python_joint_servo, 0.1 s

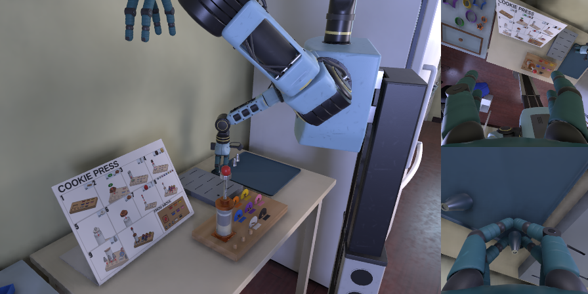R joints 37 48 -67 59 69 -57 -90, 454 -406 23, 0 0 -100, -18 98 0, 0, tips 19 -8 128, 19 5 127, -19 17 130, -19 -16 130. L joints 136 35 -100 76 -56 115 -45, 449 193 665, 0 0 -100, 0 -100 0, 112, tips 19 66 131, 19 -66 131, -19 -66 131, -19 66 131. Torso joints 883. Base. Camera 70 902 745, 26 -87 -41, -95 -30 2
right.servo_j([0.642, 0.841, -1.162, 1.035, 1.206, -0.999, -1.579])
right.gripper.move(0.000)
right.move_thumb(0.019, -0.008, 0.128)
right.move_index(0.019, 0.005, 0.127)
right.move_middle(-0.019, 0.017, 0.130)
right.move_ring(-0.019, -0.016, 0.130)
left.servo_j([2.379, 0.605, -1.743, 1.321, -0.978, 2.009, -0.777])
left.gripper.move(0.112)
left.move_thumb(0.019, 0.066, 0.131)
left.move_index(0.019, -0.066, 0.131)
left.move_middle(-0.019, -0.066, 0.131)
left.move_ring(-0.019, 0.066, 0.131)
torso.move(0.883)
base.move(0.000, 0.000, 0.000)

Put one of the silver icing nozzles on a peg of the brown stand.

right.servo_j([0.640, 0.879, -1.161, 1.106, 1.198, -1.018, -1.542])
right.move_thumb(0.019, -0.006, 0.127)
right.move_index(0.019, 0.001, 0.125)
right.move_middle(-0.019, 0.003, 0.125)
right.move_ring(-0.019, -0.002, 0.124)
left.servo_j([2.379, 0.605, -1.743, 1.322, -0.978, 2.008, -0.776])
